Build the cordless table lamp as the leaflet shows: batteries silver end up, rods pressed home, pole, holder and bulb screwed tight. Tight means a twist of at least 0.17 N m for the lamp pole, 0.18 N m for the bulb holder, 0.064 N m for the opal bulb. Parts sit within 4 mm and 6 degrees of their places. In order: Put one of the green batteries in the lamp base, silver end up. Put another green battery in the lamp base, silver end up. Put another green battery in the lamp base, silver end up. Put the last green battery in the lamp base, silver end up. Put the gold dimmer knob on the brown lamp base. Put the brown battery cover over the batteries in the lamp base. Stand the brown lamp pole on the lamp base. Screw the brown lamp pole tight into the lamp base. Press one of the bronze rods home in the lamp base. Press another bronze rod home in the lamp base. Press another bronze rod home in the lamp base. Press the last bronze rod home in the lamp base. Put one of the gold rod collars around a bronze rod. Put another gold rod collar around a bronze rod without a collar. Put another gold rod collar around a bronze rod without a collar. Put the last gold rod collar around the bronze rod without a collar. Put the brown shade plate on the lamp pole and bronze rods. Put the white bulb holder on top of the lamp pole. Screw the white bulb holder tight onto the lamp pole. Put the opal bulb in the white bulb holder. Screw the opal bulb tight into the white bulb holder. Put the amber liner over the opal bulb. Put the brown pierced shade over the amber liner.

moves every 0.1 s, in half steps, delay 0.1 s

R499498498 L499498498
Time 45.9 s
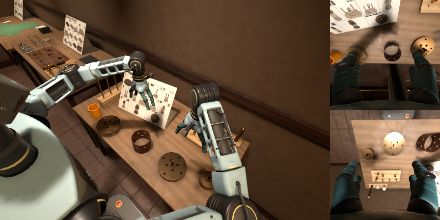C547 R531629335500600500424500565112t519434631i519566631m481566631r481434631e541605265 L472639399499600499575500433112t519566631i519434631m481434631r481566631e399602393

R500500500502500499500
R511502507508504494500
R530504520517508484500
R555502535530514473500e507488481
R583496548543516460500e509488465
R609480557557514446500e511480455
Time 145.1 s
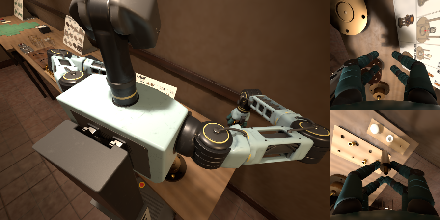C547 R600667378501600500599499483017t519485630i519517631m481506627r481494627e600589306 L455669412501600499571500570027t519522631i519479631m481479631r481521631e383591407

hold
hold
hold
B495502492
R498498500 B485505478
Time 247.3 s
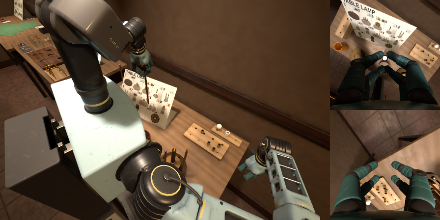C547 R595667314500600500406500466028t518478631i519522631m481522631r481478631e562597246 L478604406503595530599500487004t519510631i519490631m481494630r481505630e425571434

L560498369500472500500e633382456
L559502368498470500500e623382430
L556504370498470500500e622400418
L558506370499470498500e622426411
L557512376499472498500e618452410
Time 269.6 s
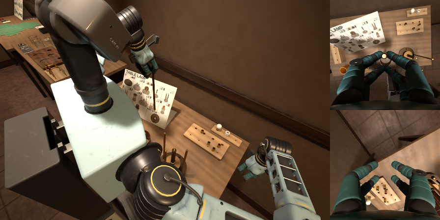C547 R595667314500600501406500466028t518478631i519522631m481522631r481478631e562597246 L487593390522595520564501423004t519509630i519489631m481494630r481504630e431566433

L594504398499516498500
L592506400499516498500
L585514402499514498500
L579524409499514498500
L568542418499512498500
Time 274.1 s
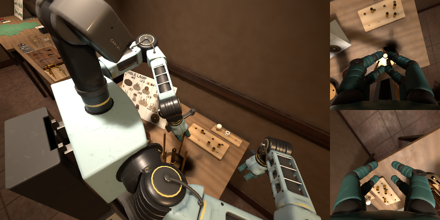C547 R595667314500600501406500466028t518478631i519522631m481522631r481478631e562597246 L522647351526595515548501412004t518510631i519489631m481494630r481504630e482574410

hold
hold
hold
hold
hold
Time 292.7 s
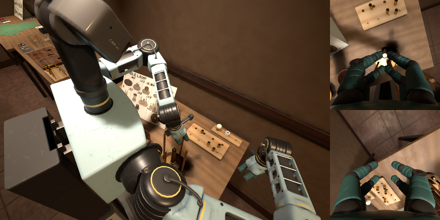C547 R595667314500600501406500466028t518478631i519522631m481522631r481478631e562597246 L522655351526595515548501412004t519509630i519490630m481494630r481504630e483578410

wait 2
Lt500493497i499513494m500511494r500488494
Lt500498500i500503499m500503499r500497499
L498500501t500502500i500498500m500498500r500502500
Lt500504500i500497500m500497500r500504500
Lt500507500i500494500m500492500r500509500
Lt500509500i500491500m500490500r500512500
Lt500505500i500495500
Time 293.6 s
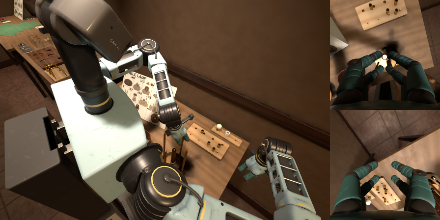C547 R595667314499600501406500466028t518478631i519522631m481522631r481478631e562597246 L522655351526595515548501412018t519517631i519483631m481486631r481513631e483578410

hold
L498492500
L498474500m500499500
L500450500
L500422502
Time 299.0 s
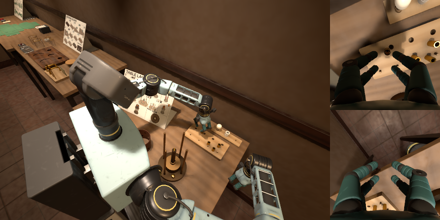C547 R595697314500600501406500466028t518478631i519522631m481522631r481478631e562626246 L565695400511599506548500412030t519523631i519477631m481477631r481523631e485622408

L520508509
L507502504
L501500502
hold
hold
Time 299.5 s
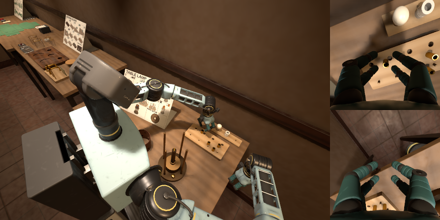C547 R595697314500600501406500466028t518478631i519522631m481522631r481478631e562626246 L571697402514599507547500412030t519523631i519477631m481477631r481523631e488625402

hold
L497510497502500499500
L497522495
L497532495
L497532497
L496524499
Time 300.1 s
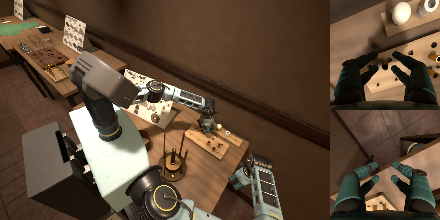C547 R595697314500600501406500466028t518478631i519522631m481522631r481478631e562626246 L571702401514599508547500412030t519523631i519477631m481477631r481523631e489627400

L498514500
hold
hold
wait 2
L494498499t500499500i500502500m500502500r500498500
Lt500496499i500507498m500507498r500492498
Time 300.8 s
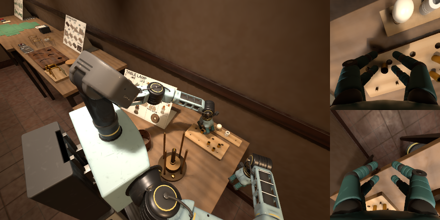C547 R595697314500600501406500466028t518478631i519522631m481522631r481478631e562626246 L572704401514599508547500412030t519523631i519477631m481477631r481523631e489628399

Lt500499500i500501500m500502500r500498500
Lt500497500i500506499m500506499r500494499
Lt500501501i500500501m500500501r500500501
Lt500497500i500505499m500505499r500495499
Lt500499500i500500501m500501500r500500501
Li500498501m500498501r500503501
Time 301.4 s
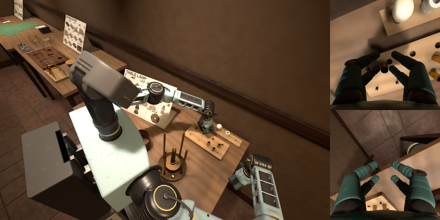C547 R595697314500600501406500466028t518478631i519522631m481522631r481478631e562626246 L571704401514599508547500412020t519520631i519483630m481483630r481516630e489628400

Li500499501m500499501r500501501
Lt500496500i500504500m500503500r500496500
Li500505500m500504500
Lt500496500i500505500m500504500r500495500
Lt500496500i500505500m500499500r500499500
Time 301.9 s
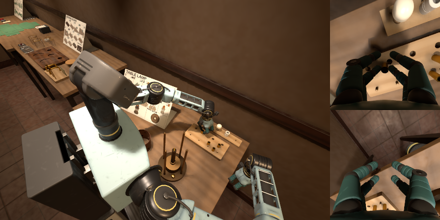C547 R595697314500600501406500466028t518478631i519522631m481522631r481478631e562626246 L571704401514599508547500412016t519516631i519485631m481484631r481515631e489628400

Lt500496501r500500499
Lt500496500r500500499
Lt500500499i500502499m500505499r500495499
Lt500498498i500507497m500510497r500490497
Lt500495497i500511495m500514495r500485495
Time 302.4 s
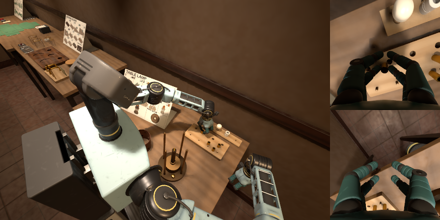C547 R595697314500600501406500466028t518478631i519522631m481522631r481478631e562626246 L571704401514599508547500412006t519511631i519490631m481483631r481515631e489628400

hold
Lm500513495
hold
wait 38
L496486501
L494466500
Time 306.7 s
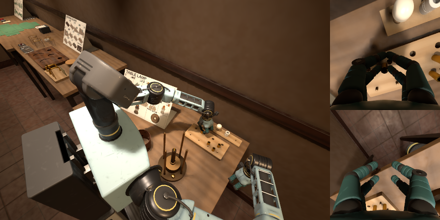C547 R595697314500600501406500466028t518478631i519522631m481522631r481478631e562626246 L571704401514599508547500412000t519509629i519496628m481484631r481513631e489628400

L485446494500494500500
L471434482500484500500
L452428469500474500500
L436428459498464500500
L425430454498458500500
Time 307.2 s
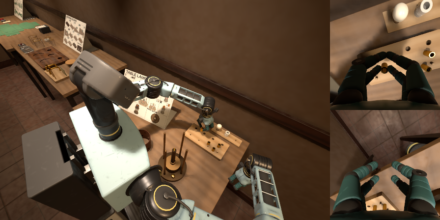C547 R595697314499600501406500466028t518478631i519522631m481522631r481478631e562626246 L566692398514598510556500417000t519509629i519496628m481484631r481513631e484619409

L422430451498454501500
L420430451500452502500e475450527
L420428449500452502500e476452521
L420428449500452502500e480450513
L420428449499454504500
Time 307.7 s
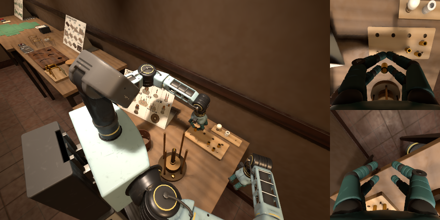C547 R595697314499600501406500466028t518478631i519522631m481522631r481478631e562626246 L549677387511598514580499440000t519509629i519496628m481484631r481513631e478608416

L420428449499454504500
L420428449497454503500
L420428451498452501500
L420428451500452502500
L420428451500452502500
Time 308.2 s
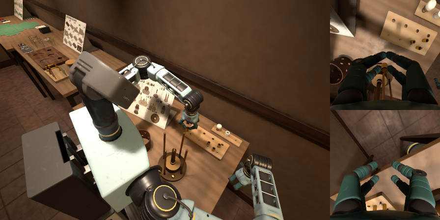C547 R595697314499600501406500466028t518478631i519522631m481522631r481478631e562627246 L534663377507599516595499467000t519509629i519496628m481484631r481513631e474601418

L422428451499454504500
L422428451499454504500
L422428451499454504500
L422428449500452502500
L422428449500452502500
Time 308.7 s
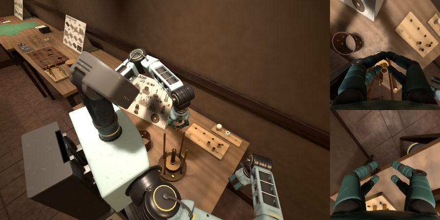C547 R595697314499600501406500466028t518478631i519522631m481522631r481478631e562627246 L517648367501599517600499501000t519509629i519496628m481484631r481513631e471592417

L426432452500452502500
L433442456498454501500
L447468466498464501500
L465502477
L479520486
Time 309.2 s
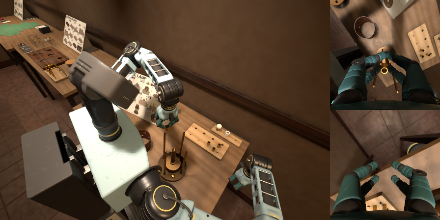C547 R595697314499600501406500466028t518478631i519522631m481522631r481478631e562627246 L501635356496599516593498536000t519509629i519496628m481484631r481512631e469583414

L489520493
L492510498
L494504499500500502500
hold
hold
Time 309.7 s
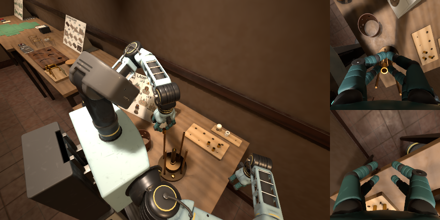C547 R595697314500600501406500466028t518478631i519522631m481522631r481478631e562627246 L500638355494599515593500537000t519509629i519496628m481484631r481512631e469584414

hold
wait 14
L500498502
L501498504
L501498504498500500500
L501498504
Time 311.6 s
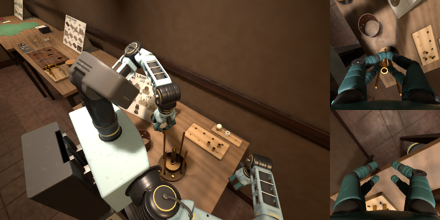C547 R595697314500600501406500466028t518478631i519522631m481522631r481478631e562627246 L500638355494599515593500537000t519509629i519496628m481484631r481512631e469584414

hold
hold
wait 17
L496502499
L496504499
L498508500
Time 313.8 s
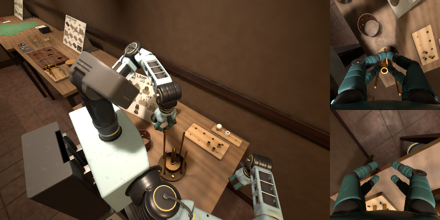C547 R595697314500600501406500466028t518478631i519522631m481522631r481478631e562627246 L500638355494599514593500537000t519509629i519496628m481484631r481512631e469584414

L498512500
L498514500
L496514501500500500500
L496512501
L496512501
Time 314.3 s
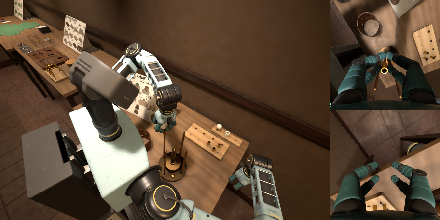C547 R595697314500600501406500466028t518478631i519522631m481522631r481478631e562627246 L500641355494599514593501537000t519509629i519496628m481484631r481512631e470586414

hold
hold
hold
hold
hold
L496510501489500495500
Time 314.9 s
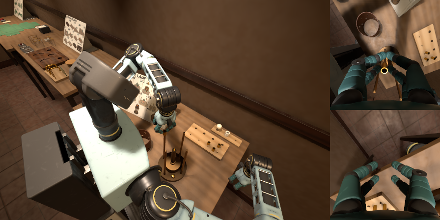C547 R595697314500600501406500466028t518478631i519522631m481522631r481478631e562627246 L500642355494599515593501537000t519509629i519496628m481484631r481512631e470586414

L495524503476500488500e465524541
L495536505463500482500
L494540507455500480500
L494542507452500479500
L495546505450500477500
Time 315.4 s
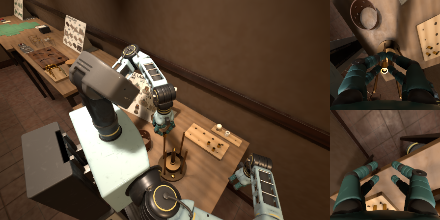C547 R595697314500600501406500466028t518478631i519522631m481522631r481478631e562626246 L500648355503600493593500537000t519509629i519496628m481484631r481513631e459595426

L495552505450500477500
L495560505452500477500
L495576503465500485500
L493590502
L494604500
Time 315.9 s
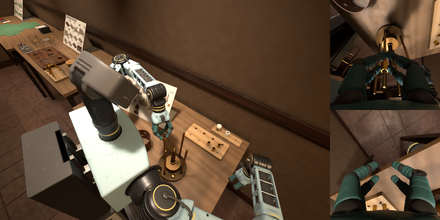C547 R595697314500600501406500466028t518478631i519522631m481522631r481478631e562626246 L500662355516591461593499537000t519509629i519496628m481485631r481513631e442612435

L494608500
L494608499e504540499
L494606499e507540498
L496604499
L497604497
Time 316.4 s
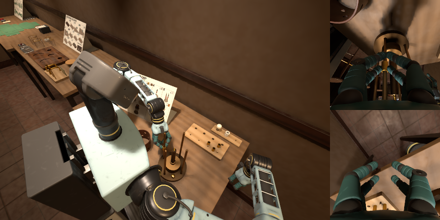C547 R595697314500600501406500466028t518478631i519522631m481522631r481478631e562627246 L500682356517590459593500537000t519509629i519496628m481486630r481513631e442620435

L498600500
L498590500
L498572500
L498552500
L498530500
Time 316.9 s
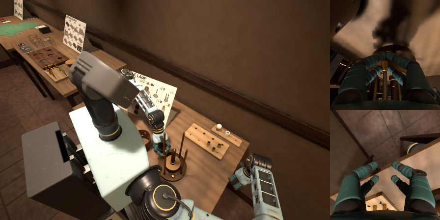C547 R595697314500600501406500466028t518478631i519522631m481522631r481478631e562627246 L500704356517590459593500537000t519509629i519496628m481487630r481513631e444631433

hold
hold
hold
hold
hold
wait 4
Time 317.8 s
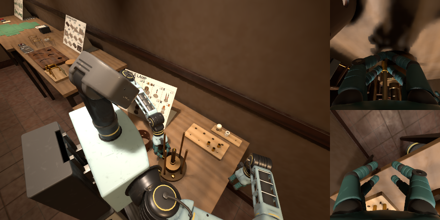C547 R595697314500600501406500466028t518478631i519522631m481522631r481478631e562627246 L500706356517590460593499537000t519509629i519496628m481487630r481512631e444632432

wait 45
R492498516500482500500t500499500i500501500m500501500r500499500
R485498535500460500500 Lt499500500i500501499m500508497r500491496
R477498564500428500500i500501500 Lt500506501i500492501m500500499r500500498
R472500586500406500500 L498496501t500511502i500485503m500494501r500507500
R468498601500390498500 L497482512t500510502i500484503m500493501r500508500
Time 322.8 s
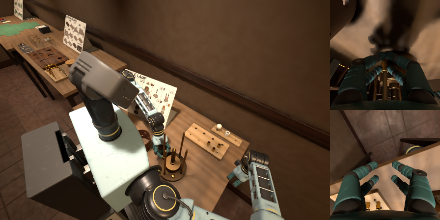C547 R593697319499600500415499448029t518477631i519522631m481523631r481477631e563627250 L500706356517590460593499537000t518511629i519494628m481486630r481513631e444632432

R463498610500384498500 L497462526i500489502m500493501r500508500e481470510
R463496612500382498500 L498436539m500496501r500504501e467454514
R462498610500382498500 L496418547502500500500t500501500m500498500r500501500
R463498610502382500500 L496422563507500504500
R463498610502382500500 L494436581515500506500
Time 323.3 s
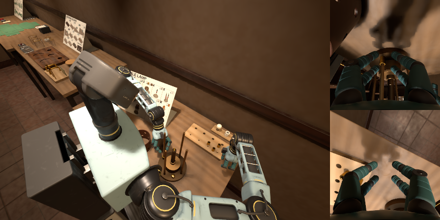C547 R586697344499600499492499400030t518477631i519523631m481523631r481477631e566630274 L500695363517590461593499537025t518521631i519479631m481479631r481521631e437623435

R465496611502380499500 L491458601522500510500
R463496610502382499500 L485472614530500514500
R461498606502384499500 L469482622533500517500
R460498601502390499500 L450486621533500517500
R466498584502408499500 L432488613533500515500
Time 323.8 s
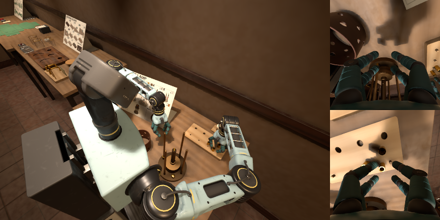C547 R580696367499600499571500430030t518477631i519523631m481523631r481477631e562630297 L497687386510597477593499537025t518521631i519479631m481479631r481521631e427617436

R475498564502430499500 L422490602531500514500
R486498538502456499500 L428492581528500513500
R493498519502476499500 L441496559522500512500
L464498536515500508500
L481500518
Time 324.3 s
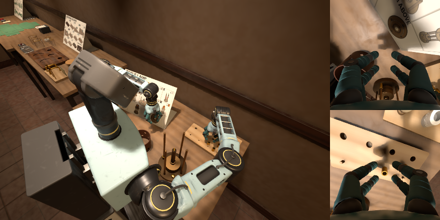C547 R576696379500600499594500465030t518477631i519523631m481523631r481477631e557629306 L483686406502600496593500537025t518521631i519479631m481479631r481521631e413616434

L492500506
hold
L498500500502500500500
L499500498
hold
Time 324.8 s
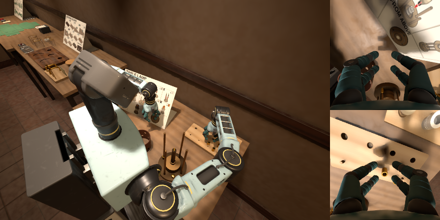C547 R576696379500600500594500466030t518477631i519523631m481523631r481477631e557629306 L481686408501600499593500537025t518521631i519479631m481479631r481521631e412616434

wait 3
L501498496
L501498494
hold
L501498496
hold
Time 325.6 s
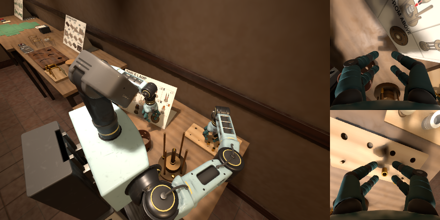C547 R576696379500600500594500466030t518477631i519523631m481523631r481477631e557629306 L481686407501600499593500537025t518521631i519479631m481479631r481521631e412616434

hold
R498510493
R494524490
R494534490
R496536493
R499526496
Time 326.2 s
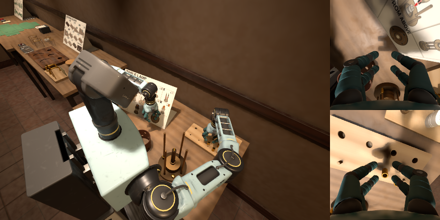C547 R576700378500600500594500466030t518477631i519523631m481523631r481477631e557631306 L482686407501600499593500537025t518521631i519479631m481479631r481521631e412616434

R499516498500500500500
hold
hold
hold
Rt500505500i500495500m500495500r500505500
hold
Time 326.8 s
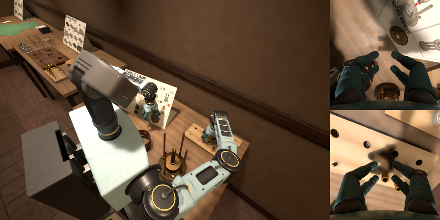C547 R575703378500600500594500466030t518477631i519523631m481523631r481477631e556633306 L481686407501600499593500537025t518521631i519479631m481479631r481521631e412616434

Rt500505500i500495500m500495500r500505500
Rt500505500i500495500m500495500r500505500
Rt500505500i500495500m500495500r500505500
Rt500505500i500495500m500495500r500505500
Rt500505500i500495500m500498500r500505500
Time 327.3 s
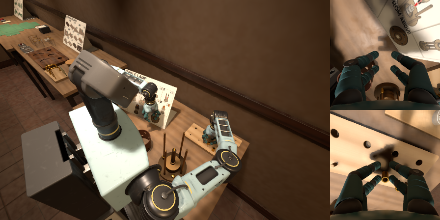C547 R575703378500600500594500466015t518485631i519516631m481516631r481484631e556633306 L482686407501600499593500537025t518521631i519479631m481479631r481521631e412616434

Rt500501499i500499499m500498499r500503499
Rt500502498i500495498m500493497r500507497
Rt500505497i500491496m500488495r500512495
Rt500506498i500490496m500486495r500513495
Rr500513495
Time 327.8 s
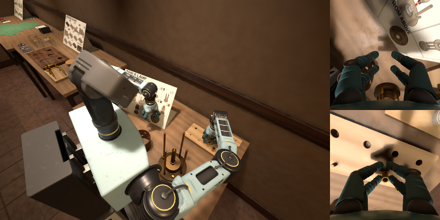C547 R575703378500600500594500466000t518492629i519507628m481515631r481486631e556633306 L482686407501600499593500537025t518521631i519479631m481479631r481521631e412616434

Rm500487495
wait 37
R499496498
R499478498
R499456498
R499422498
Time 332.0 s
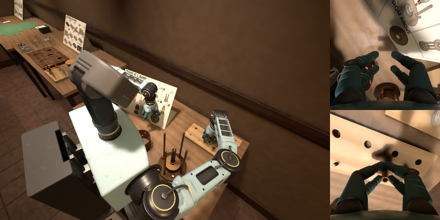C547 R575702378500600500594500466000t518493629i519506628m481514631r481486631e556632306 L482686407501600499593500537025t518521631i519479631m481479631r481521631e412616434

R497396495
R484380492500502500500
R466378487500506502500
R445388482500512502500
R428396475500516502500
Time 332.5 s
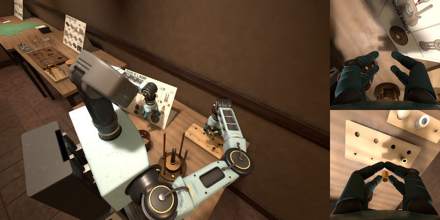C547 R571677377500600500593500463000t518493629i519506628m481514631r481486631e561621301 L482686407501600499593500537025t518521631i519479631m481479631r481521631e412616434

R416406472498520501500
R411410469498520501500
R409414468498520501500
R407414470500520502500
R405414469500520502500
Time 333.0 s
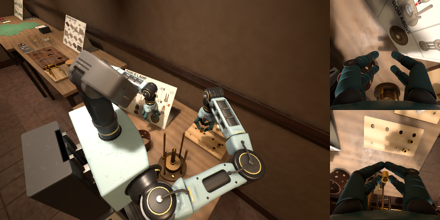C547 R552658372501600500586499450000t518493629i519506628m481514631r481486631e563614297 L482686407501600499593500537025t518521631i519479631m481479631r481521631e413616434

R405412467498520501500e495454503
R413410459498520501500e492432498 Le503492503
R421410447498520501500e496428483
R435416430500520502500e497420464
R450428421500518502500e502438453
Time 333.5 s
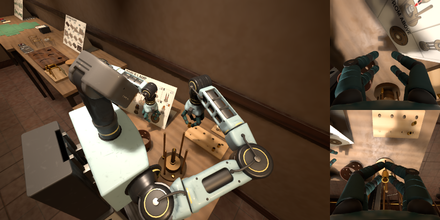C547 R534639363501600501578499438000t518493629i519506628m481514631r481486631e563600294 L481686407501600499593500537025t518521631i519479631m481479631r481521631e413615434

R467466434e504466460
R480502456497506503500
R491520477
R497518489
hold
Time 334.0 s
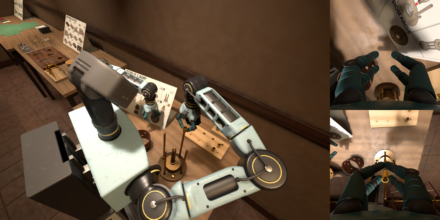C547 R529637354500600500575500434000t518493629i519506628m481514631r481486631e564597288 L482686407501600499593500537025t518521631i519479631m481479631r481521631e413615434

hold
hold
hold
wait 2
R499500498502500499500
R499502498
